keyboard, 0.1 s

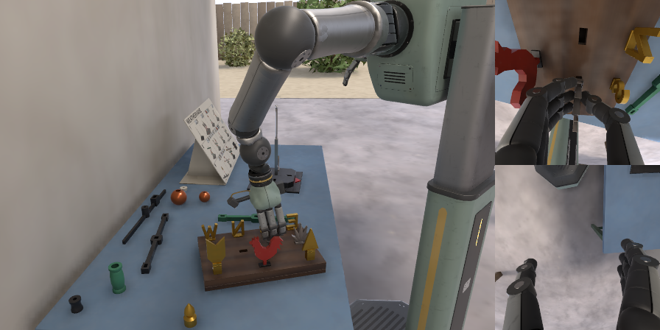R 487 256 1609, 0 100 0, -99 0 16, 126, tips 0 -75 145, 23 74 147, 0 74 147, -23 74 147. L 52 524 862, 17 98 4, -20 0 98, 5, tips 0 12 145, 23 -10 147, 0 -11 147, -23 -12 146. Base. Camera 609, -1 36 93, 100 2 0

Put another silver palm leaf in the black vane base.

L> r16 x5
